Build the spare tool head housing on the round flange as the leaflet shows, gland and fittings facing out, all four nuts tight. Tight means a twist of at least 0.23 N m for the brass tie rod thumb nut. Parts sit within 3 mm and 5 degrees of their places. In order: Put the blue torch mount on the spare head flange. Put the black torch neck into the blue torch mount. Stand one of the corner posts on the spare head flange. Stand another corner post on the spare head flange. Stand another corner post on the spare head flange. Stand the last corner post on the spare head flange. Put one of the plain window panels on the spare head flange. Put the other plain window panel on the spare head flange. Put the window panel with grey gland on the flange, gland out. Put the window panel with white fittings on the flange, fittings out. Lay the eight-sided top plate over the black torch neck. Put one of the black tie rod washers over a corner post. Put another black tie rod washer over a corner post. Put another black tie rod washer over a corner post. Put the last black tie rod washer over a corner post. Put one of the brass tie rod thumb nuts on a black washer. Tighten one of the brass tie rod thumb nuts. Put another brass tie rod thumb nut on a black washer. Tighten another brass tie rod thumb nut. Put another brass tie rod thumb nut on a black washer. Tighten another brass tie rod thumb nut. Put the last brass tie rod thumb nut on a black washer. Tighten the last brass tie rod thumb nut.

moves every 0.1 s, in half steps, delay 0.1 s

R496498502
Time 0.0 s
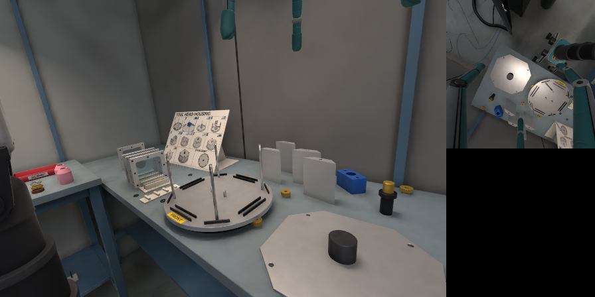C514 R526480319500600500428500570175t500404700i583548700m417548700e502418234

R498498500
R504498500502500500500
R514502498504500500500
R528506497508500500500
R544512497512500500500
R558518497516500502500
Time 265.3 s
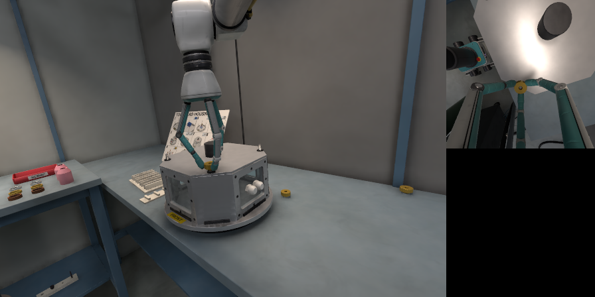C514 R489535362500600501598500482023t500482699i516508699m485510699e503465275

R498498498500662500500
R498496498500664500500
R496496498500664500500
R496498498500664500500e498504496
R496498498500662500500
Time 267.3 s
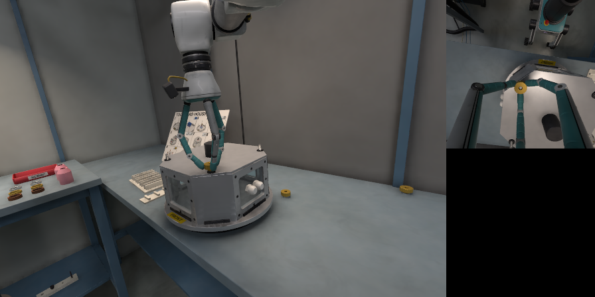C514 R488535362501600500463500593023t500483699i515509699m484509699e502470275

hold
hold
R496496502500492500500t500516495i478491492m522487491
R496496502500476500500t500506499i492497498m508496498
R496496502500436500500t500499500i501500500m499500500
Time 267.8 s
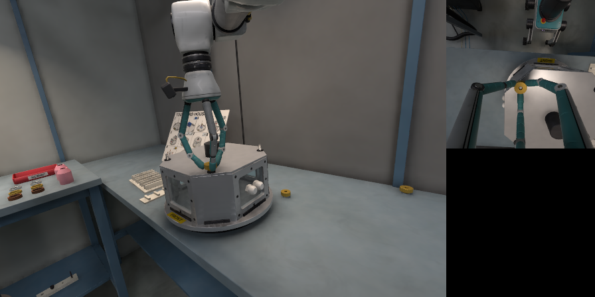C514 R488535362500600500467500594023t500482699i516509699m484509699e502470276

R496498502500392500500i501500500m499501500
R496498502500360500500t500499500i502501500m499501500
R496498500500344500500t500499500i502501500m499502500
R496498500500338498500t500496499i504503500m496503500
R496498498500334498500t500496499i504502500
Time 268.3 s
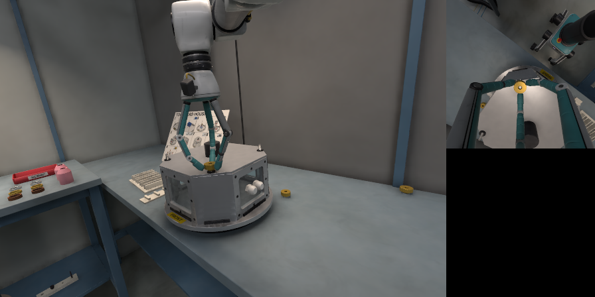C514 R488535363500600500416500554029t500479700i518510699m482510700e502469276

R496498498500334498500t500497500e500488492
R498498498500334498500
R498498498498334500500
R498496498500334500500
R498496500500334500500
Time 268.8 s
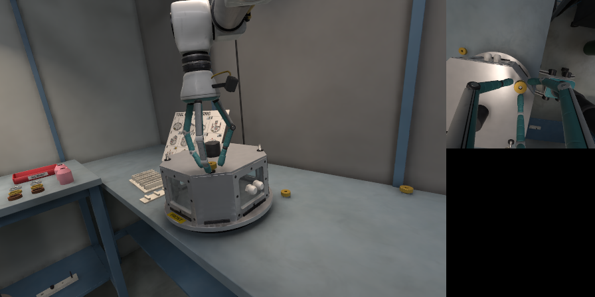C514 R488535362500600500414501449038t500474699i522512699m478512700e502467275

R498498500500334498500
R498498500500334498500e500490496
R498498500500334498500
R498498500500334498500
R498498500500334500500
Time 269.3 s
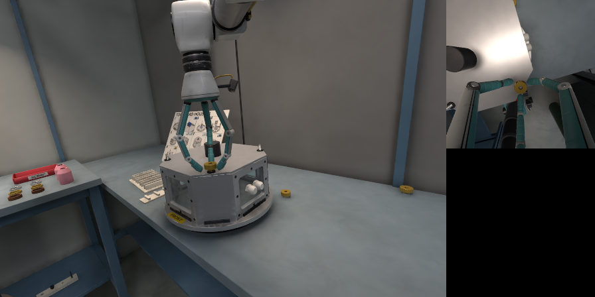C514 R488535362500600500518500402038t500474699i522512699m478512700e503466275

R498498500500334500500
R498496502498336498500e502488496
R498496502500336498500
R498496502500334498500
R496498500500334500500
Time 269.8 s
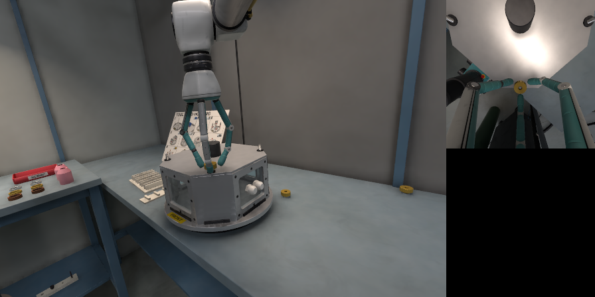C514 R489535363501600500596500471038t500474699i522512699m478512700e503464275

R496498500498334500500
R496498500498334500500
R496498502498334498500
R496498502500334498500e500490496
R496498502500342498500
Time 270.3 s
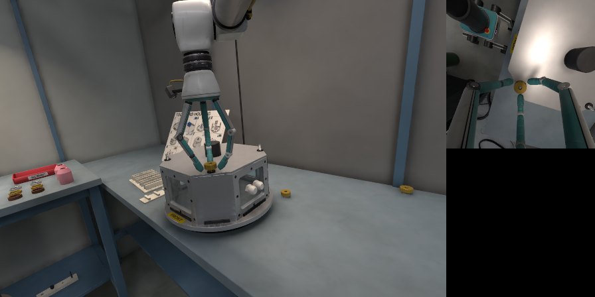C514 R489535363500600500576500565038t500474699i522512699m478512700e503464275

R496498500500384500500
R496496500500432500500
hold
hold
hold
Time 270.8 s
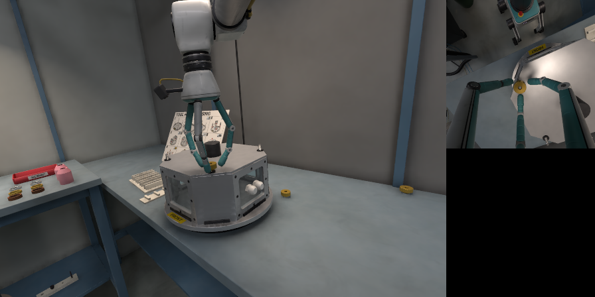C514 R488535363500600501514499599038t500474699i522512699m478512700e503462275

hold
R498498500t500503500i498499500m503498500
R498500500498502500500t500505500i496498500m505497500
R498500500498504500500t500505500i496498500m505497500
R496498500498508500500t500505500i496498500m505497500
R496498500500522500500t500501500i496498500m505497500
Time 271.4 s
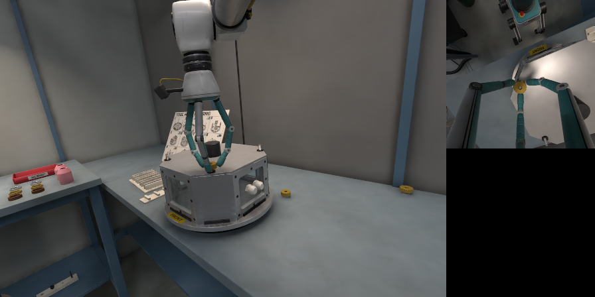C514 R489535363500600500514500599028t500479700i518510699m483510700e503463276

R496498500500540500500i496498500m501500499
R498498500500578500500t500505498i495497498m507496497
R498498500500614500500t500514495i485492494m517489493
R498498500500642500500t500517494i480490492m521485491
R498496500500654498500t500516495
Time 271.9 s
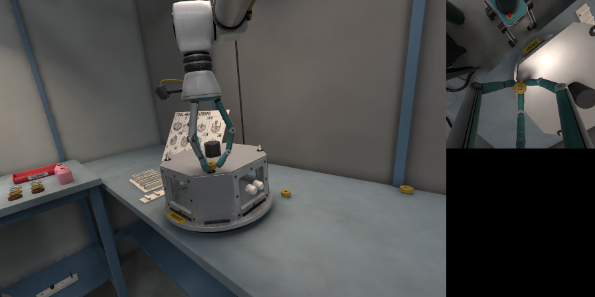C514 R489535363500600500554500584024t500481699i516508699m485510699e503464275

R498496500500660498500i480491493e498504496
R498496500500662500500m519486492
R498496498500664500500t500516495i478491492m521485491
R498496498500664500500t500519494i476490490m524483490
R496496498500664498500t500521493i473488489m526482488e500500490
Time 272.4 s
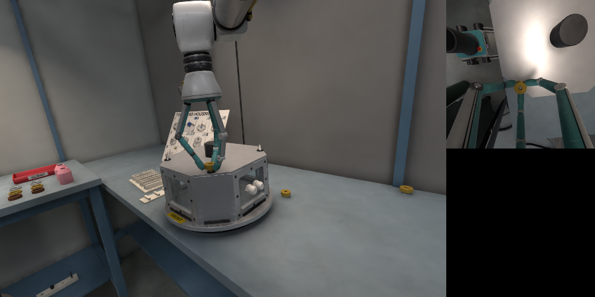C514 R489535363500600500600500504024t500481699i516508699m485509699e503465275

R496498498500662498500t500522493i472487488m527481488
R496496498500662498500m527482487
R496496498500662500500i472488488
R496496498500664500500
R496496498500664500500
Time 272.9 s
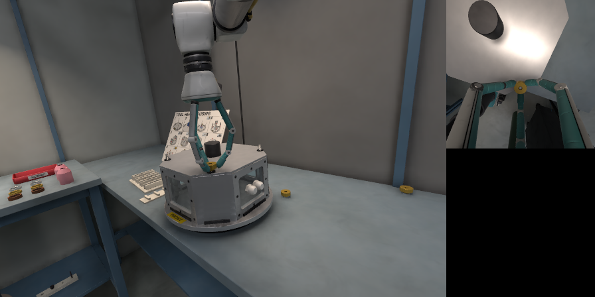C514 R489535362500600500550500414023t500482699i516508699m485509699e503465275

R494496500500664498500
R494496500500662498500e498506498
R494496500500662498500
R494496500500662500500t500521493i471489488m527481487
R494498500500662500500
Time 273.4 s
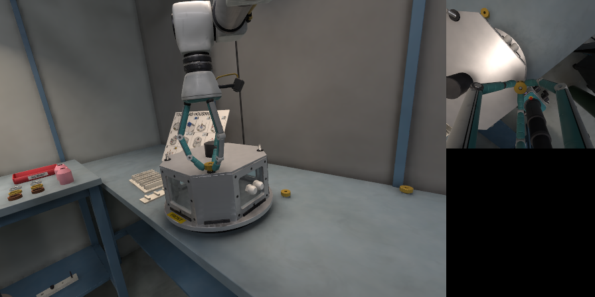C514 R489535362500600500447500415023t500482699i516508699m484509699e503467275

R494496502500664500500e500502494
R494496502500664498500
R496496502500664498500
R496496502500662500500
R496496502500662500500
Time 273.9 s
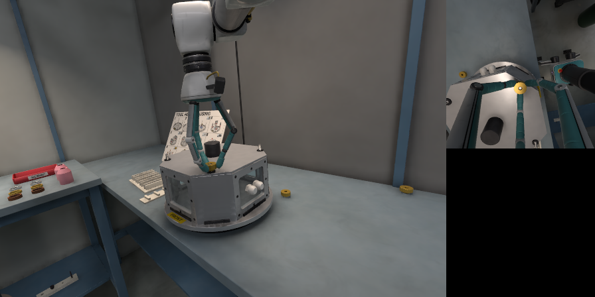C514 R488536362500600500402500519023t500482699i515509699m484508699e502469276

R498498502500662500500m528483487
R498496502500656500500
R498496502500616498500
hold
Rt500517495i476490491m525486490
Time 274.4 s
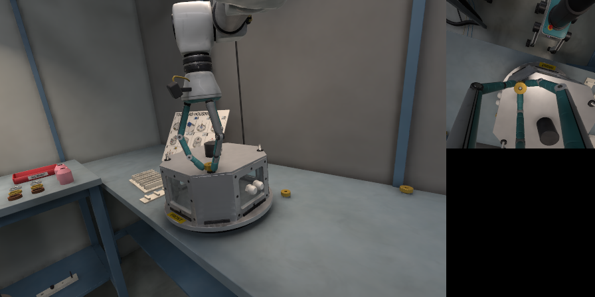C514 R488536362500600500455500590023t500482699i515509699m484508699e502470276

R498496502500510500500t500515496i478492492m522487492
Rt500518494i476490490m525485489
Rt500520493i473488489m528484488
Rt500516495i478490492m522487491
R498496502500492500500t500505499i493497498m508496498
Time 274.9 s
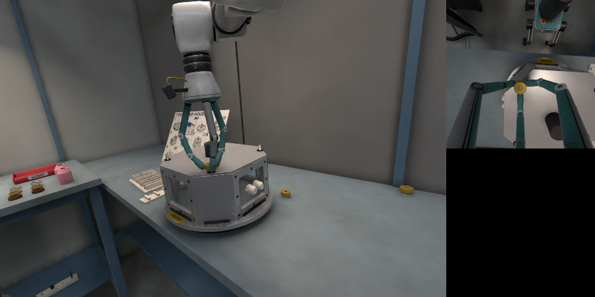C514 R488536363500600499467500594023t500482699i515509699m484509700e502471276

R498496502500478500500t500499500i500501500m499500500
R498498500500436500500t500499500i501501500m499501500
R496498500500394500500t500499500i501501500m498501500e500490494
R496498498500360500500t500498500i502501500m498502500
R496498498500344500500t500496500i504502500m495503500
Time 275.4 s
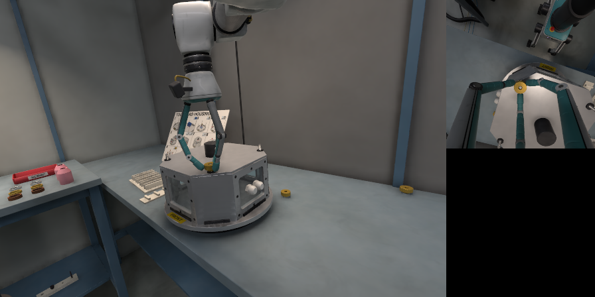C514 R488535363500600500437500577029t500479699i517510699m482510700e502470276

R496498498500338500500t500495500i504502500m496503500
R496498498500336500500t500498500m498502500
R496496500500334500500e502486492
R498498500500334500500
R498498498500334500500
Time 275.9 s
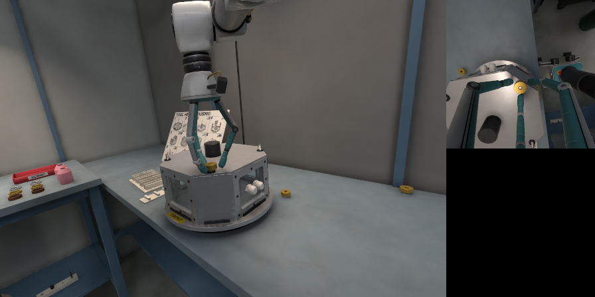C514 R488535362500600500402500481038t500475699i521513699m478513700e502469276

R498498498500334500500
R498498498500334500500
R498498500500334500500
R498498500500334500500
R498496500500334500500e500490496
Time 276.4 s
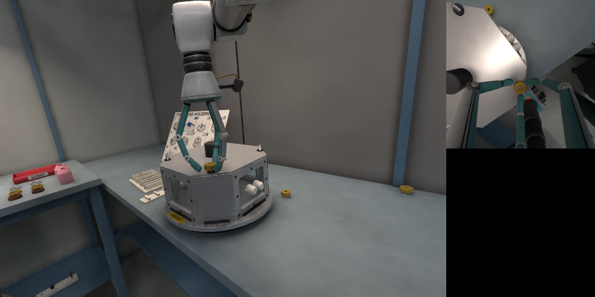C514 R489536362500600500473500404038t500475699i521513699m478513700e503467275

R498496500500334500500
R498496502500336500500
R498498502500336500500
R498498502500336500500
R498498500500334500500e500490494
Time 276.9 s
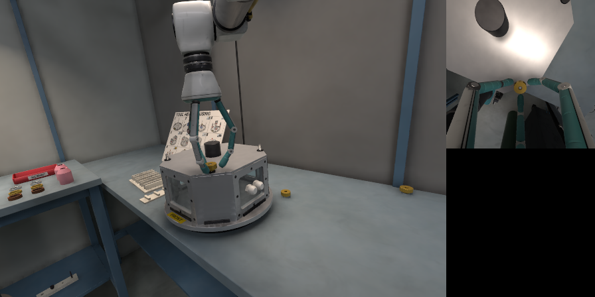C514 R489535362500600500574500433038t500475699i521513699m478513700e503465275

R496498500500334500500
R496498500500334500500
R496498502500334500500
R496496502500334500500
R496498502498334500500
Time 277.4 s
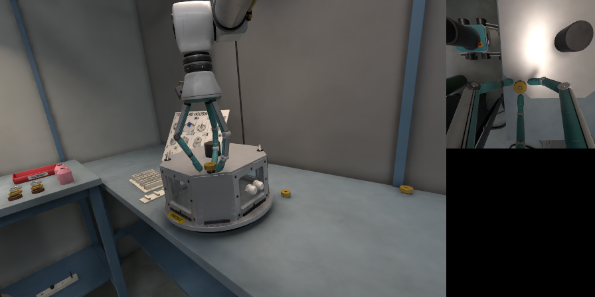C514 R489536363500600500589500546038t500475699i521513699m478513700e503464275

R496498502498334500500
R496498500498342500500e500492500
R496498500500384500500
R496496500500432500500
hold
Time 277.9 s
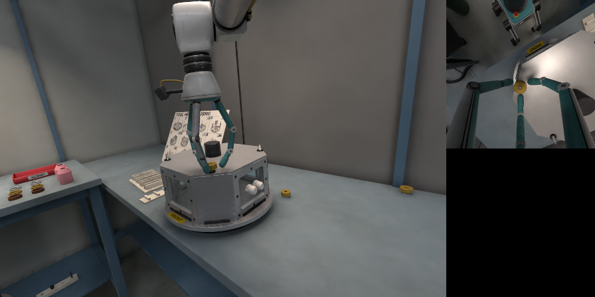C514 R489536363500600500518500598038t500475699i521513699m478513700e503463276

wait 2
R498498500
hold
Rt500502500i498498500m504498499
Rt500505500i496497500m505497499
R496498500500502500500i496498500m505497500
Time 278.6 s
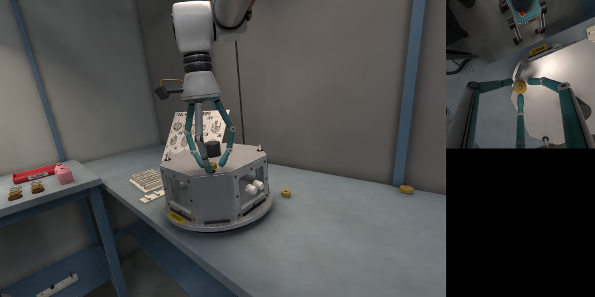C514 R489535363500600500513500599037t500475699i521512699m478512700e503463276

R496498500500504500500t500505500i496498500m504498500
R496498500500508500500t500505500i496498500m504498500
R496498500500520500500t500499500i496498500m501500500
R496498500500540500500t500505498i494496498m507496498
R498498500500578500500t500514495i484491493m517489493
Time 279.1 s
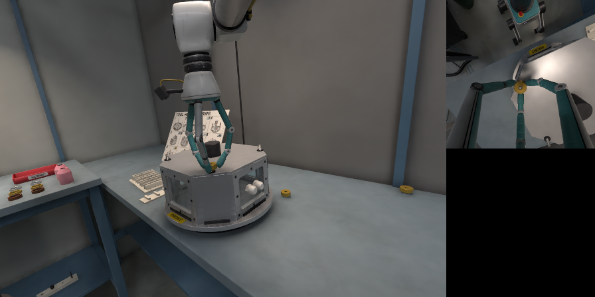C514 R489535363500600500517500598027t500480700i517509700m483510700e503463276

R498498500500614500500t500522492i474486488m527483488
R498496500500642500500t500522492i472486488m527482487
R498496500500654500500i472487488e500500490
R498496500500660500500i472488488
R498496498500662500500
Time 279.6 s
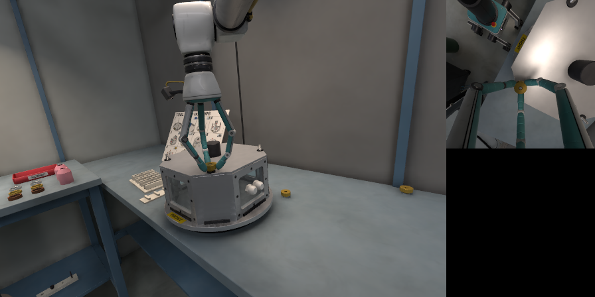C514 R489536362500600500577501563023t500482698i516507699m485510699e503464275

R498496498500664498500i472488488
R498496498500664498500
R496496498500664498500
R496496498500662500500
R496496498500662500500e498504494
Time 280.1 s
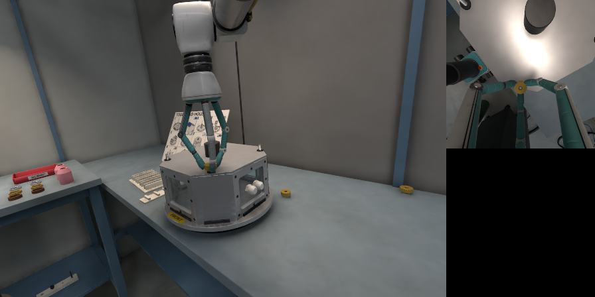C514 R489536362500600500592500461023t500482698i516508699m485509699e503465275

R496496498500662500500t500520493i471489488
R496496498500662500500
R496496498500662500500
R496496498500662500500
R494496500500664500500e498506498
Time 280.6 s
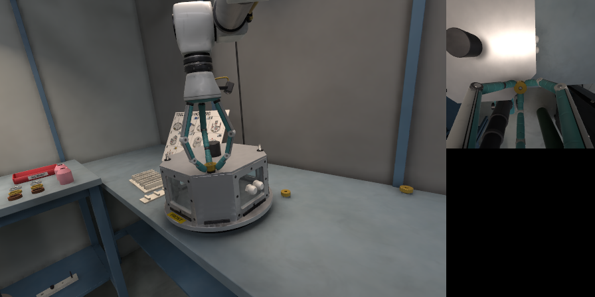C514 R489536362500600500509500400023t500482698i516508699m484509699e503466275

R494496500500664500500
R494496500500664500500
R494496500500662500500
R494496502500662500500e500502496
R496496502500662500500
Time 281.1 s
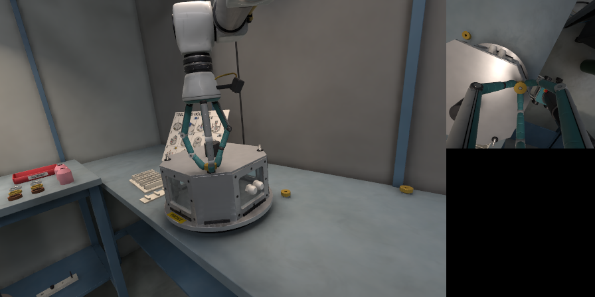C514 R488536362500600500411500455023t500482698i515508699m484509699e502468275

R496496502500662500500
R496496502500662500500
R496496502500664500500
R496496502500664500500
R498496502500656500500
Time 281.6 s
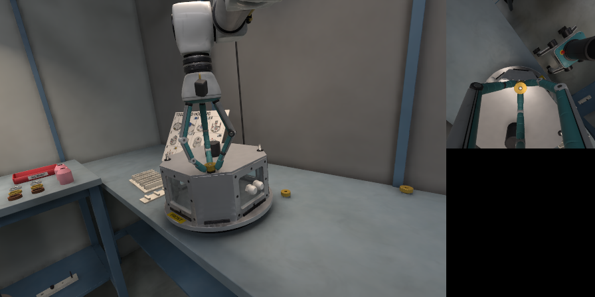C514 R488536362500600500419500558023t500482698i515508699m484509699e502470275

R498496502500614500500
R498496502500568500500
hold
Rt500520494i471489488m528484488
hold
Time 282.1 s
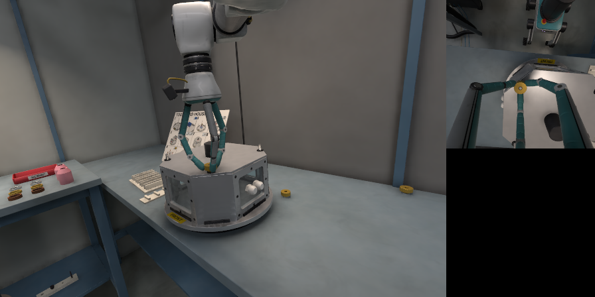C514 R488536362500600500467500594023t500482698i515508699m484509699e502471275

hold
R496496502500492500500t500515495i477492491m521488491
R496496502500476500500t500505499i492497498m507496498
R496496502500436500500t500499500i501500500m499500500e500492496
R496496500500392500500t500499500i501500500m500501500
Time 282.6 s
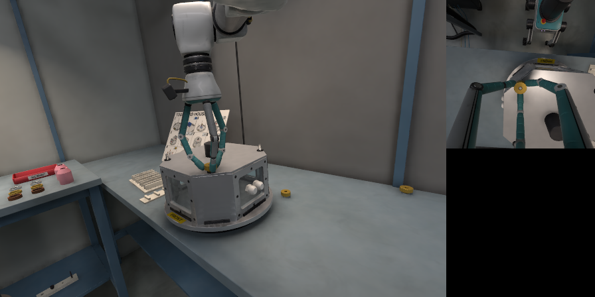C514 R488536363500600500464500593024t500481699i515509699m483509699e502471276

R498498500500360498500t500499500i502501500m499501500
R498498498500344498500t500499500i502501500m499502500
R496498498500338498500t500498499i504502500m497502500
R496498498500336500500e502484490
R496498498500334500500t500499500i503502500m497501500
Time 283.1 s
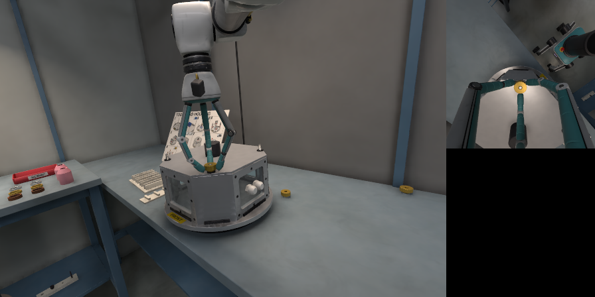C514 R488536363500600500406500535031t500478699i519511699m481511700e502469275

R498498498500334500500t500499501m498501500
R498498500500334500500t500499501
R498498500500334498500t500499501
R498498500500334498500t500499500
R498498500500334498500
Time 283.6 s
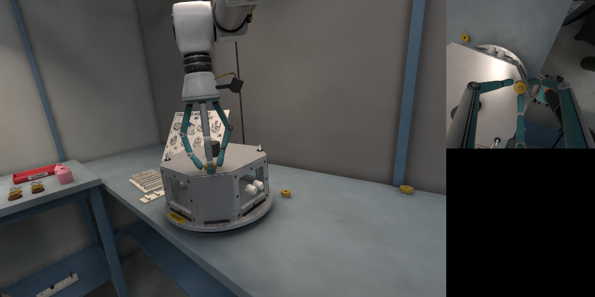C514 R488536362500600500427500432037t500475699i522512699m478512700e503467275

R498496500500334500500
R498496500500334500500e500488494
R498496500500336500500
R498498500500336500500
R498498500500336500500
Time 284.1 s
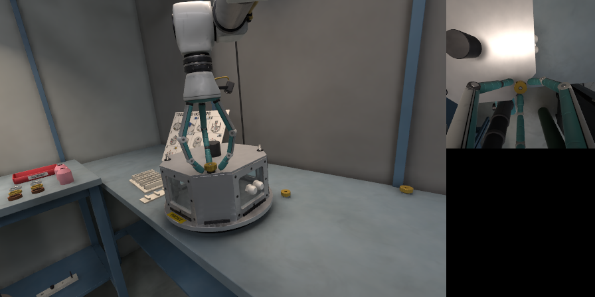C514 R489536362500600500528500404038t500475699i522512699m478512700e503466275

R498498500500334500500
R498498502500334500500
R496498502500334500500
R496498502500334500500e500492498
R496498502500334500500
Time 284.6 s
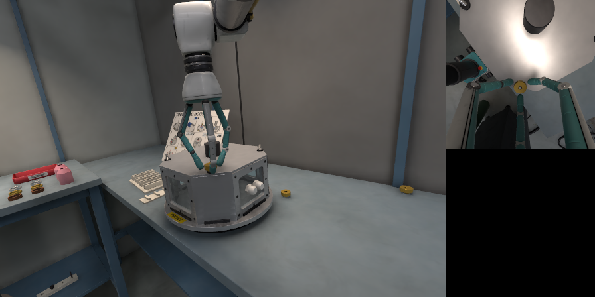C514 R489536362500600500598500482038t500475699i522512699m478512700e503465275

R496496502500334500500
R496496500500334500500
R496498500500334500500
R496498500500344500500
R496498500500384500500e500494496
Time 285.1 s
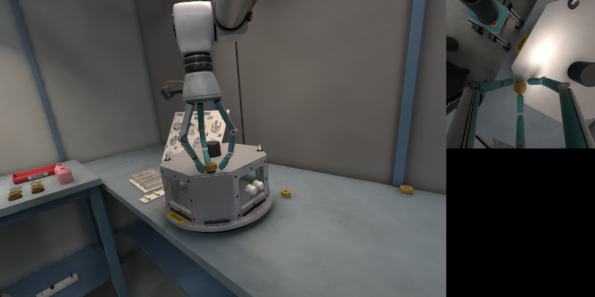C514 R489536363500600500560500580038t500475699i522512699m478512700e503464275

R496498500500432500500
hold
hold
hold
hold
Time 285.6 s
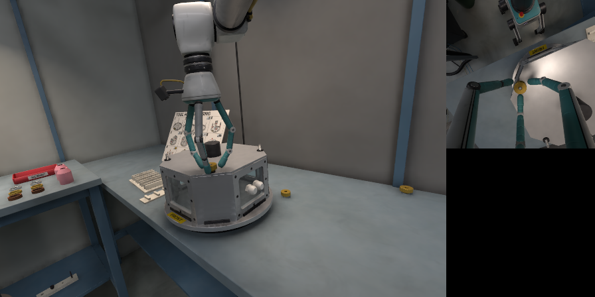C514 R488536363500600500514500599038t500475699i522512699m478512700e503463275

R498496500t500502500i498499500m503499500
R498496502500502498500t500504500i496498500m505498500
R498496502500504498500t500504500i496498500
R498496502500508498500t500504500i496498500m504498500
R498496500500520500500t500504500i496498500m504497500
R498496500500540500500t500499500i496497500m504497500
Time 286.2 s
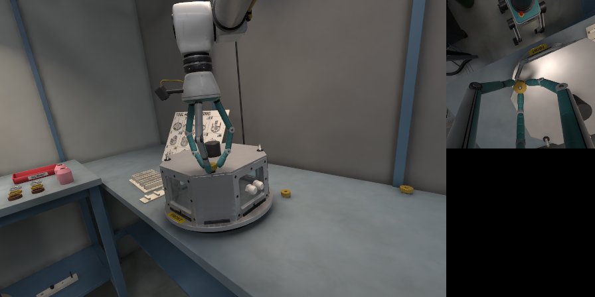C514 R489536363500600500515500599028t500479699i518510699m483510700e503463276

R498498500500574500500t500504499i494497498m505497498
R498498500500608500500t500514495i483491493m516490493
R498498498502632500500t500524491i472486487m526483487
R498498498502644500500t500526491i469484486m529481486e498502490
R496498498502648500500t500524491
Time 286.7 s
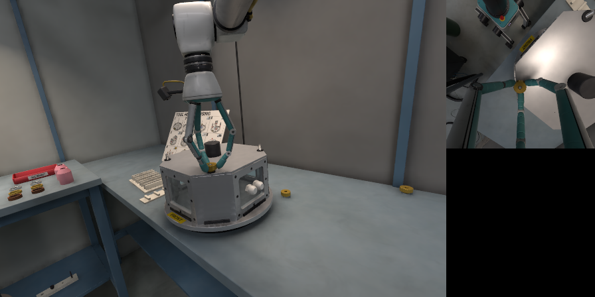C514 R489536363500600500561500579024t500481699i516508699m486509699e503464275

R496496500500650500500i470483486
R496496500500650500500t500517495i478488491m520486492
R496496500500650500500t500516495i479488491m519486492
R496496500500650500500
R496496500500650500500e500500494
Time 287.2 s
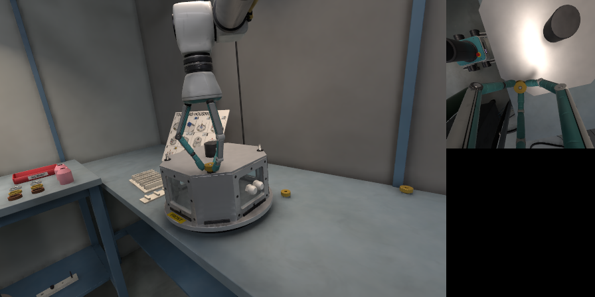C514 R489536362500600500600500492023t500481698i515509699m485509699e503465275

R496496500500650500500
R496496500500650500500
R496496500502650500500
R496496500502652498500
R496496500500652498500
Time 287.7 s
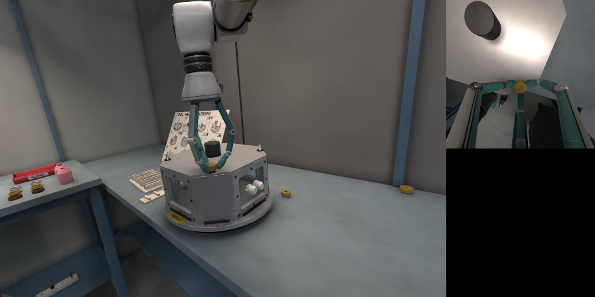C514 R489536362500600500548500412023t500481698i515509699m485509699e503465275

R496496502500652500500
R496496502500650500500
R496496502502650500500
R498496502500650500500t500518494i475486489m521482489e498504496
R498496500500646500500t500521493i470486487m523479488
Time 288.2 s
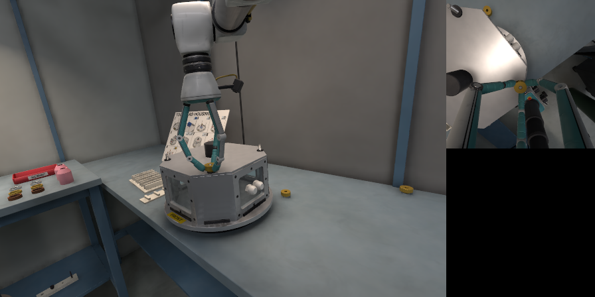C514 R488536362500600500451500413023t500481698i517508699m487511699e503467275

R498496500500616500500t500523492i466486485m523476487
R498496500500580500500i465487485
R498496498500552500500m522475487
R498496498500538500500i465488485m521475487
R498496498500532500500
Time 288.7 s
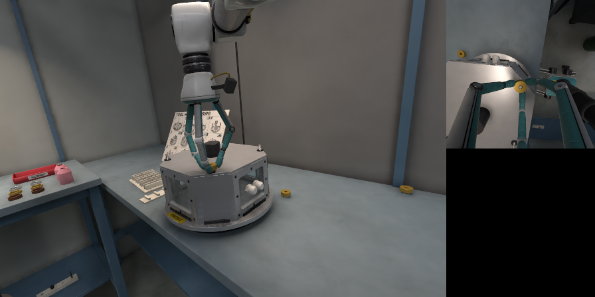C514 R488536363500600500406500467023t500481698i518507699m489511698e502468275

R498496498500530500500i465489485m520474487
R498496498500530500500
R498496498500530500500
R498496498500532500500t501523492i464490485m519472487
R498496498500532500500
